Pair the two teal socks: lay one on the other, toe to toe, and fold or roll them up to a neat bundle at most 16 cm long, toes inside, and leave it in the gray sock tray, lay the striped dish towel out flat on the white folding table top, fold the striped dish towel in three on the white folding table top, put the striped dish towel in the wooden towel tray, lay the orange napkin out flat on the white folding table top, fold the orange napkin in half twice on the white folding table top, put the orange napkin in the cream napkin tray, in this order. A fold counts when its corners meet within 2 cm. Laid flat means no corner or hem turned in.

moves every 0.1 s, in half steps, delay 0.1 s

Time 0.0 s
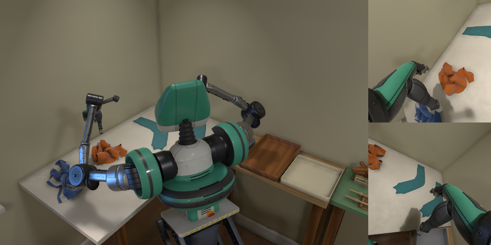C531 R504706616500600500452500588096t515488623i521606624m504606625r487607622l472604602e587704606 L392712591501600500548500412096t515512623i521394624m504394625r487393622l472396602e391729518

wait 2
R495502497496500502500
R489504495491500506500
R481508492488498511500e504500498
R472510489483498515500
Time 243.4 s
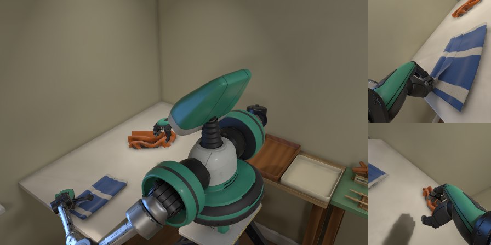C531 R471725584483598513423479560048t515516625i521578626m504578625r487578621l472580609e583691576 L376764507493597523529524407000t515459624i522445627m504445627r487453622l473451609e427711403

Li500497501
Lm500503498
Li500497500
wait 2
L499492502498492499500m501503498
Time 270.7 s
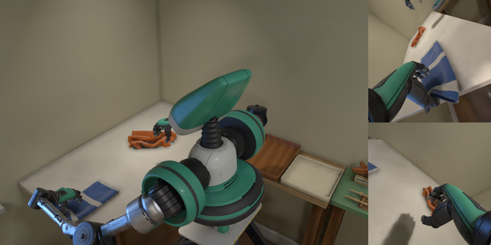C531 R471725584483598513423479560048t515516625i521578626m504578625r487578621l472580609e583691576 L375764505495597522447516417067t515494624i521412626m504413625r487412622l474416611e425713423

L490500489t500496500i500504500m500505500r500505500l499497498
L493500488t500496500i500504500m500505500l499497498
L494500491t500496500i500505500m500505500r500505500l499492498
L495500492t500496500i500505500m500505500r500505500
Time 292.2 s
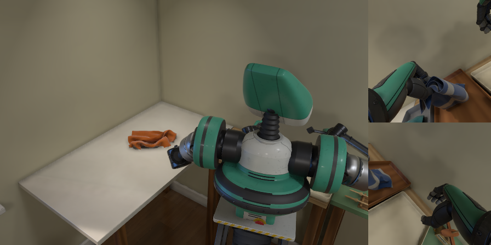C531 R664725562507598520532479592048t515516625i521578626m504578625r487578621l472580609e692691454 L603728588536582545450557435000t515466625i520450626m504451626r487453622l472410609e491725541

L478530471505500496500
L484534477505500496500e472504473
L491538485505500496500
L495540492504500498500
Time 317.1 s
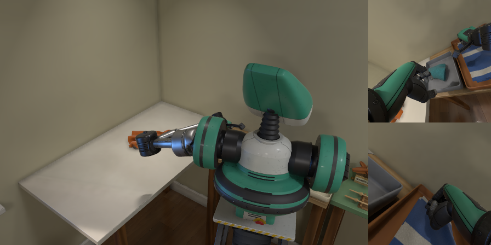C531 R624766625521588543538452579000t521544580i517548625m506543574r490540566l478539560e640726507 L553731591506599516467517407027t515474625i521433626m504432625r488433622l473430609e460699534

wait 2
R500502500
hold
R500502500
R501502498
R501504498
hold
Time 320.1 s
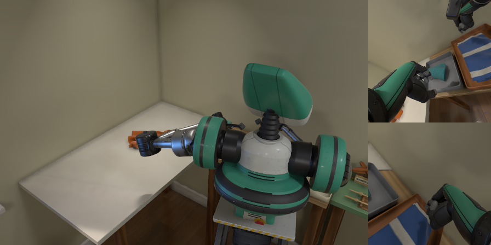C531 R619738615508595530523469592000t521544580i518547624m506543574r490540566l478539560e652721506 L552731591506599516467517407027t515474625i521433626m504432625r488433622l473430609e460699534

Rt495471542i502542504m499523542
Rt495447535i505547499m500555545l501500500
Ri503534496m501553529
Rt499470501i504515497m501536509
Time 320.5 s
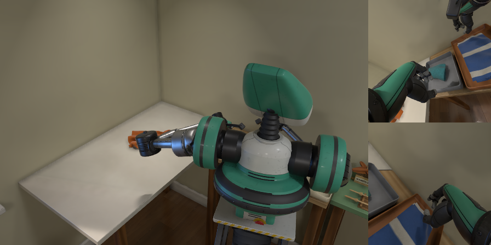C531 R619738615508595530523469592041t517519622i519586629m505564617r490540566l478539560e652721506 L553731591506599516467517407027t515474625i521433626m504432625r488433622l473430609e460699534

Rt500488498i503509498m501517500
Rm501509500
Rm500506499
hold
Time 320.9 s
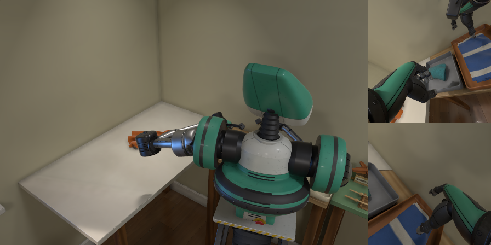C531 R619738615508595530523469592096t516488623i523604625m506605626r490540566l478539560e652721506 L553731591506599516467517407027t515474625i521433626m504432625r488433622l473430609e460699534

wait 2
Lt500501500i500498500
Lt500510501i501487502m500493501r500505497l500502500
Lt500524501i502474501m501480502r501522482l503515494
Lt500532499i502470499m502470501r502526465l507530477
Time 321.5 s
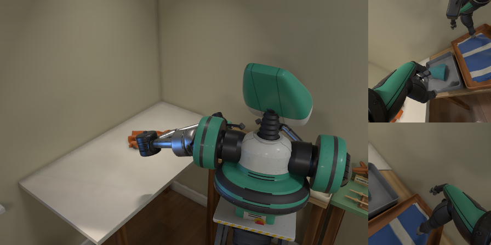C531 R619738615508595530523469592096t516488623i523605624m506606625r490540566l478539560e652721506 L553731591506599516467517407037t515479625i522425627m504429626r488436620l473432609e460699534

Lt500529497i502475497m502469499r503520452l506528459
Lr502507466l502514461
Lr500500481l500501477
Ll499497492
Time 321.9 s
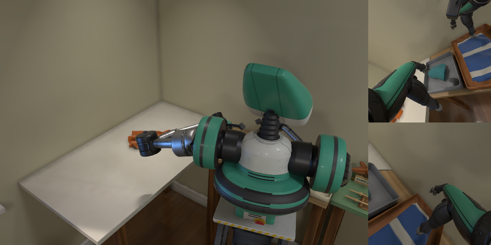C531 R619738615508595530523469592096t516488623i523605624m506606625r490540566l478539560e652721506 L553731591506599516467517407096t515511623i524395625m506395626r490461571l479462566e460699534

Lr500499497l501499496
Ll500500498
Lr500500499
Ll500501499
B499499502
B497496511
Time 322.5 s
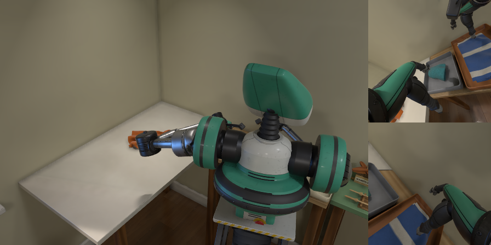C531 R618738615508595530523469592096t516488623i523605624m506606625r490540566l478539560e652721506 L552731591506599516467517407096t515513623i524395624m506394626r490460566l478461560e460699534

B493491526
B489486541
B486482554
B484478563
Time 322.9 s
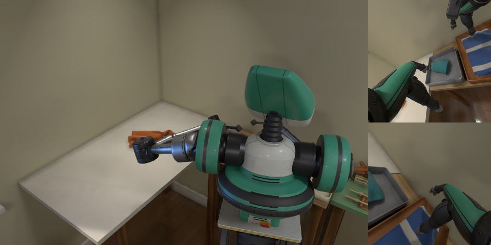C531 R605738614504595531512469594096t516488623i523605624m506606625r490540566l478539560e652721510 L542731583505599517478517404096t515513623i524395624m506394626r490460566l478461560e458699516

B483476568
B483476568
B484478564
B486481556
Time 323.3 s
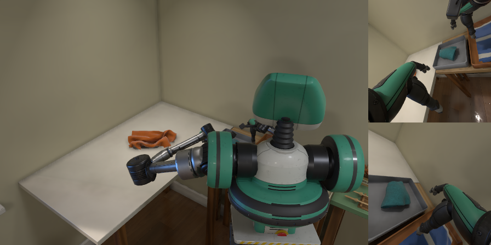C531 R586738609499595531495469595096t516488623i523605624m506606625r490540566l478539560e650721515 L530731567502598517495517402096t515513623i524395624m506394626r490460566l478461560e458699491

B489485544
B492490529
hold
hold
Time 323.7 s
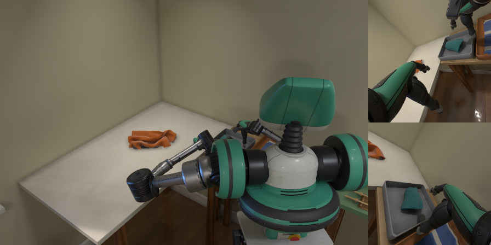C531 R574738605495595531484469594096t516488623i523605624m506606625r490540566l478539560e648721519 L523731557499598517507517402096t515513623i524395624m506394626r490460566l478461560e461699469

hold
hold
hold
hold
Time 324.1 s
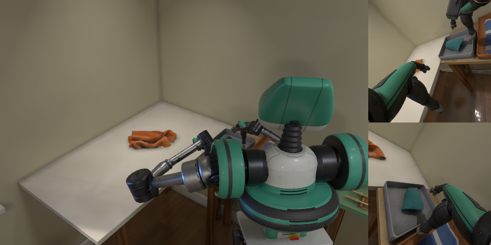C531 R574738605495595530484469594096t516488623i523605624m506606625r490540566l478539560e648721519 L523731557500599517506517402096t515513623i524395624m506394626r490460566l478461560e461699468

hold
hold
hold
hold
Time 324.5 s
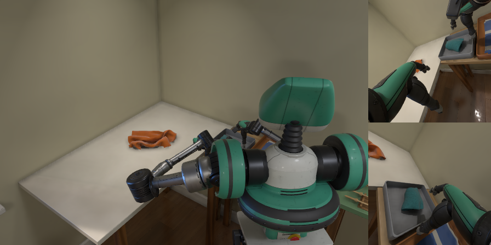C531 R574738605495595531484469594096t516488623i523605624m506606625r490540566l478539560e648721519 L523731557500599517506517402096t515513623i524395624m506394626r490460566l478461560e461699469

hold
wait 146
R520496510498496499500t499508501i500492501m500495500 L524502511498494499500t500496501i500504501m500504499
R540494519494492498500t499514501i500487501m500490500 L550506523498490499500t500491502i500509501m500509500
R561492530491486499500t499516501i500486501m500487500 L577510536496484500500t500489502i500512501m500511500
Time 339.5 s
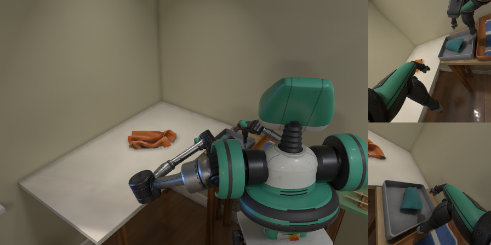C531 R577738606495595529482470594095t515492624i523600625m506604625r490540566l478539560e649721519 L526731558500599517509517402096t515510624i524397625m506396625r490460566l478461560e463703471

R573492535489482498500t500513500i500488500m500487500 L592514543493480500500t500487501i500511500m500512500
R576492537489482498500t500513500i500488500m500487500 L599518543493480500500t500489500i500509500m500511500
R571494534489482498500t500507500i500491500m500488500 L597522541496478500500i500503500m500505500
R566494531491482496500t500505500m500495500 L595526540496478500500t500499499i500503500m500504500e604524575
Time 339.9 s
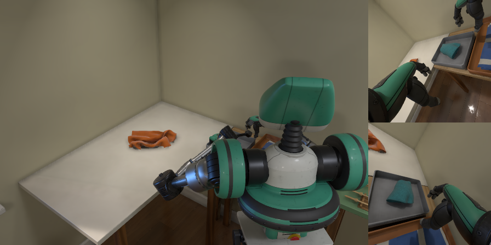C531 R592737614494598521470478593061t515510624i523584625m506587625r490540566l478539560e658716520 L545735567498599512523512403069t515495625i524411626m506411625r490460566l478461560e482719491

R561496530491482496500t500502500m500495500 L594528539494480498500t500501500i500500499m500501500
R558500528489484495500t500504500i500499500m500499500 L589532539494480498500t500495500i500503500m500504500r500500499l500499499
R556504527489486495500t500501500m500498500 L588540538493480496500t500498500i500499500m500501500r500499500
R553508525491488496500t500503500i500498500m500499500 L585548534493480496500t500492500i500503501m500504500r500500499
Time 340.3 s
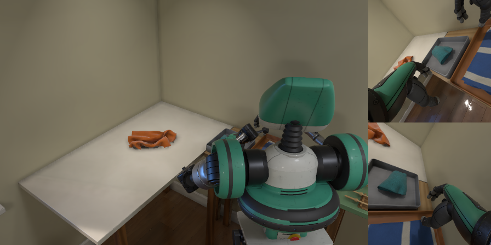C531 R605737620495599512458487590052t515514624i523581626m506582625r490540566l478539560e663710522 L565742576498600506539507408064t515493625i524413625m506414626r490460566l478461559e505723505

R550512523491488496500t500499500i501500500 L582552532493480496500t500502500i500500499m500499500r500500501l501500501
R544516517492490495500 L576552530493482496500i500501500
R536516514493492496500i500501500 L565550528493484496500i500499500e573484516
R527514510495492497500 L551540521496488495500e550478518
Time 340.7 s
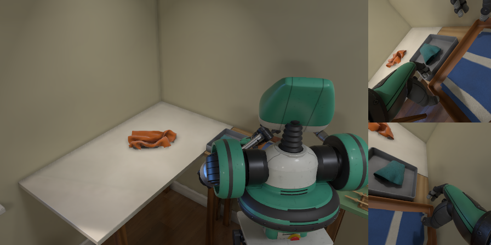C531 R615740624498600505450494586052t515514624i524580626m506581625r490540566l478539560e663706525 L583753583500600500551500414064t515493625i524413625m506414625r490460566l479461560e527723510

R517508506497494498500 L533530515498492496500e530478517
L516516508499496497500
hold
R500498500500500500500
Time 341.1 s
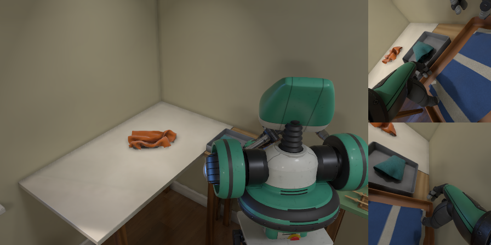C531 R618741625498600503447497585052t515513624i524580626m506581625r490540566l478539560e663705526 L589758586502600498556497417065t515494625i524413626m506413625r490460566l479461560e535718514

hold
R500500500
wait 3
R498500499
hold
hold
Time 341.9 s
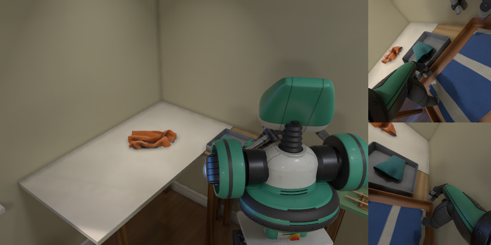C531 R618742625498600503447497585052t515513624i524580626m506581625r490540566l478539560e662705526 L589758586502600498556497417065t515494625i524413626m506413625r490460566l479461560e535719514

hold
L501502498t500504500i500496500m500496500
L502504497
L503508495
L502508494e498496503
L500510496500498500500
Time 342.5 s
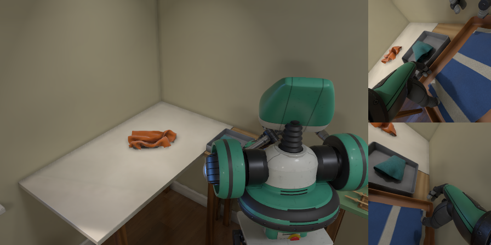C531 R618742625498600503447497585052t515513624i523580626m506581625r490540566l478539560e662705526 L589759585502600498556497417072t515497625i524409626m506410625r490460566l479461560e535719513

L501510498
L501512498e498500503
L500498500e500500500
hold
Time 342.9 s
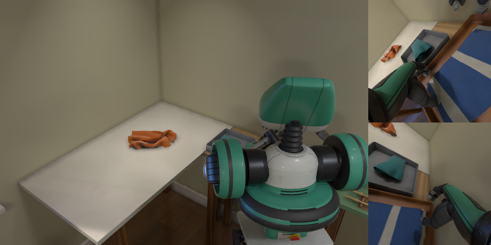C531 R618742625498600503447497585052t515513624i523580626m506581625r490540566l478539560e662705526 L590761584502600499556498417073t515497625i524409626m506410625r490460566l479461560e534718514

Lm500499500
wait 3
L498500499t500499500i500501500m500503500
Lt500497500i500504500m500505500
Lm500505500
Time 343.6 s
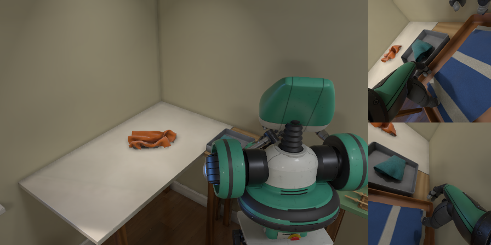C531 R618742625498600503447497585052t515513624i523580626m506581625r490540566l478539560e662704526 L590761584502600498556497417073t515497625i524409626m506410625r490460566l479461560e535719513

Lt500497500i500504500
Lt500497500i500503500m500502500
Lt500497500
Lt500499500i500500499
Lt500494500i500503500m500504500r500500498l500500499
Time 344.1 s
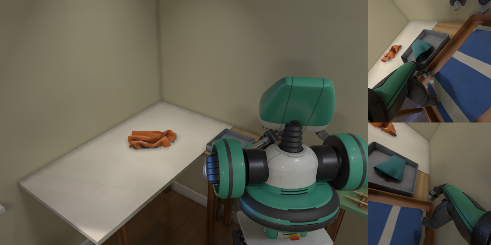C531 R618742625498600503447497585052t515513624i523580626m506581625r490540566l478539560e662704526 L590761584502600498556497418062t515493625i524415626m506415625r490460566l479461560e534719513

L500500500t500500499i500501500m500501500r500500499
L500502500t500494499i500504500m500503499r500500499
L501504498t500501500i500499500m500498500r500500501
L501504498
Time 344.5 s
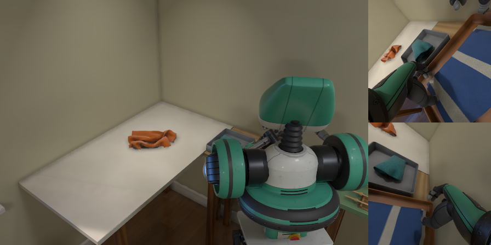C531 R618742625498600503447497585052t515513624i523580626m506581625r490540566l478539560e662704526 L590761584502600498556497418056t515489624i524418625m506418625r490460565l479461559e535719513

L500504500
hold
L500504500
hold
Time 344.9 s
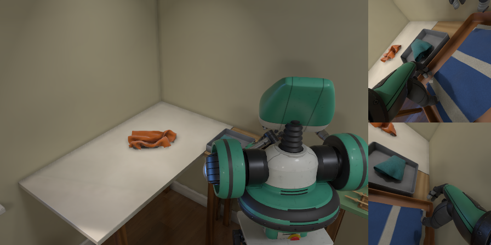C531 R618742625498600503447497585052t515513624i523580626m506581625r490540566l478539560e662704526 L590762584502600498556497417059t515491625i524416625m506417625r490460566l479461559e535719513

Lm500498500
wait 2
Lm500497500
L501502498503500502500e495496504
L501504498507500504500
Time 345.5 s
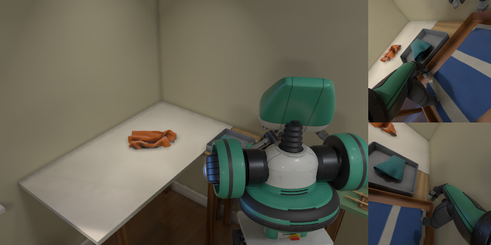C531 R618742625498600503447497585052t515513624i523580626m506581625r490540566l478539560e662704526 L590762584502600499556498418060t515491625i524416625m506416625r490460566l479461559e535719513

L501504498508500505500e497494505
L504504498510500507500
L504504498510500507500e498492506
L505506496510502507500m500501500
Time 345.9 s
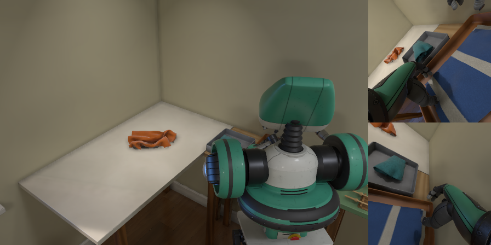C531 R618742625498600503447497585052t515513624i523580626m506581625r490540566l478539560e662704526 L590764584497600505556506418061t515491625i524416625m506414625r490460566l479461559e534718514

L502504497510500507500e498492506
L502504497507500504500
L499500502497500498500e500504496
Lt501501500
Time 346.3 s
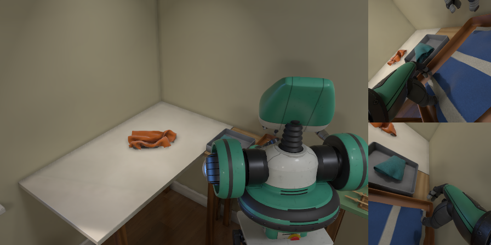C531 R618741625498600503447497585052t515513624i523580626m506581625r490540566l478539560e662704526 L591764584494599511556513418060t514490624i524416625m506415625r490460566l479461559e534716515

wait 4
Lt501501500
L500502500
L501502498
L505502496
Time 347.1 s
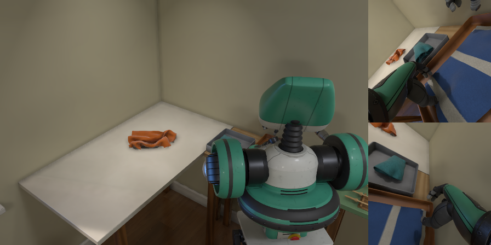C531 R618742625498600503447497585052t515513624i523580626m506581625r490540566l478539560e662704526 L591764584495599509556510418061t515491624i524416625m506415625r490460566l479461559e534717514

L510502492
L512502489
L515502488
L516502486t502502500
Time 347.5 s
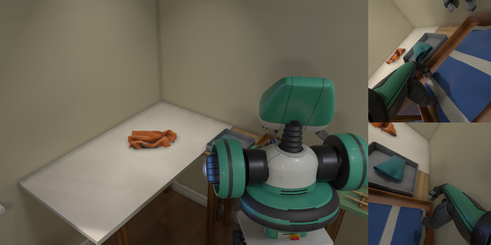C531 R618742625498600503447497585052t515513624i523580626m506581625r490540566l478539560e662704526 L593764582495599509556510418060t515490624i524416625m506415625r490460566l479461559e535718514

L516502486
L514502490
L510502492
hold
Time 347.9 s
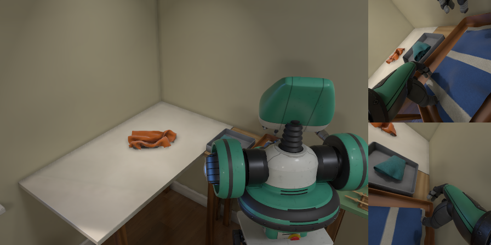C531 R618742625498600503447497585052t515513624i523580626m506581625r490540566l478539560e662704526 L596764580495600509556510418060t516490624i524416625m506415625r490460566l479461559e537718513

hold
Lt500503500
hold
Lt500509500i500495500m500496500
L497502501498496499500
L497502501498494499500t500510500
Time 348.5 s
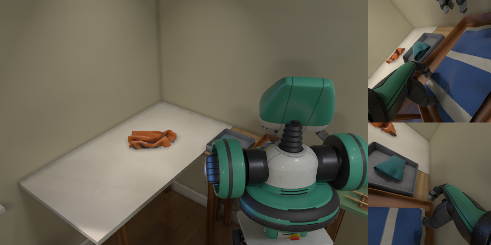C531 R618742625498600503447497585052t515513624i523580626m506581625r490540566l478539560e662704526 L596764580495600508556510418064t515493624i524413626m506413625r490460566l479461559e538718513

L494502501497490498500
L494504501495490497500
L494504501493492496500
L496504502493494496500t500501500
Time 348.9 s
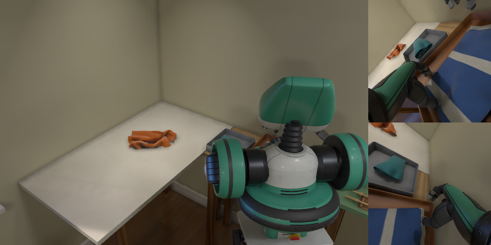C531 R618742625498600503447497585052t515513624i523580626m506581625r490540566l478539560e662704526 L595764580497600505562505421073t515499624i524411625m506411625r490460566l479461559e539718513

L496504502493496496500
L497502501493498496500t500499500
L497502501495498497500t500498500
L497502501497498498500t500497500
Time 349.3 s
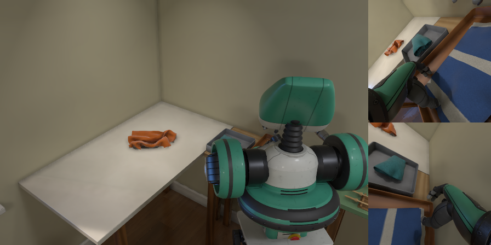C531 R618742625498600503447497585052t515513624i523580626m506581625r490540566l478539560e662704526 L594765580501600499564499423073t515500624i524411625m506411625r490460566l479461559e539718513

Lt499497500
Lt499496500
hold
Lt500497500
hold
Lt500494500i500505500m500505500
hold
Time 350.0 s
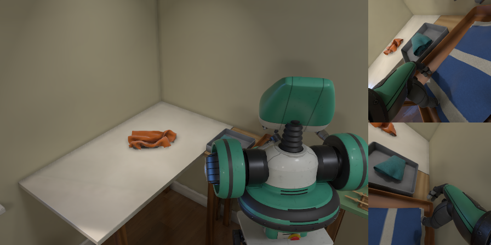C531 R618742625498600503447497585052t515513624i523580626m506581625r490540566l478539560e662704526 L594765580502600498564498424070t515496624i524411625m506411625r490460566l479461559e539718513

Lt500494500i500505500m500505500
Li500501500m500502500
Lt501489500i500505500m500505499r500500498l500500499
L500502500t501482499i499508500m500508499r500500497l500500497
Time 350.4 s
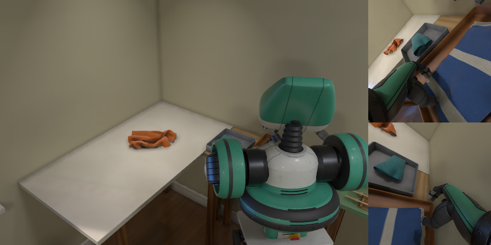C531 R618742625498600503447497585052t515513624i523580626m506581625r490540566l478539560e662704526 L594765580502600498564498424060t515491624i524416625m506416625r490460566l479461559e539717513

hold
L500504500t501490499i500506500m500505500r500500497
Li500505499m500504500r500500497l501499498
Lt500499500l501499498
